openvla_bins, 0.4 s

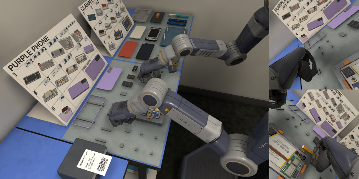R 58 -29 884, -4 70 71, -99 -15 8, 0, tips 18 36 106, 19 54 108, 7 44 68, -10 41 61, -21 40 55. L -43 124 728, 3 71 70, 95 20 -23, 0, tips 18 -40 106, 19 -51 107, 7 -44 64, -10 -43 57, -22 -41 52. Base. Camera 636, -3 -71 -71

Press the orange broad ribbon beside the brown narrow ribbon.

140 152 105 129 136 134 1 128 128 128 128 128 128 128 128 128 128 128 128 128 128 128 128 128 128 128 128 128 0 128 128 128 128 128 128 128 128 128 128 128 128 128 128 128 128 128 128
